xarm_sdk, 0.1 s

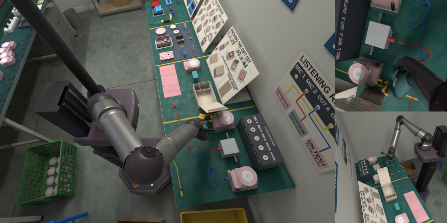R 509 58 106, 30 78 -54, 10 -59 -80, 10, tips 17 29 107, 18 64 108, 7 43 74, -10 40 66, -21 39 60. Base. Camera 402 -338 997, -12 49 -87, 99 4 -11
arm.set_servo_cartesian([509.3, 57.6, 105.7, -124.2, -14.8, -11.4])
arm.set_gripper_position(85)
arm.move_thumb(17.0, 29.3, 106.6)
arm.move_index(17.7, 64.5, 107.8)
arm.move_middle(6.6, 43.3, 73.6)
arm.move_ring(-9.8, 40.1, 66.3)
arm.move_little(-21.0, 38.9, 59.7)
base.move(0.0, 0.0, 0.0)

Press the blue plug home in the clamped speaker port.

arm.set_servo_cartesian([505.6, 21.5, 125.2, -131.9, -17.6, -9.7])
arm.set_gripper_position(87)
arm.move_thumb(17.0, 29.2, 106.6)
arm.move_index(17.5, 64.3, 107.9)
arm.move_middle(6.6, 43.3, 73.7)
arm.move_ring(-9.8, 40.2, 65.5)
arm.move_little(-20.8, 38.9, 59.9)
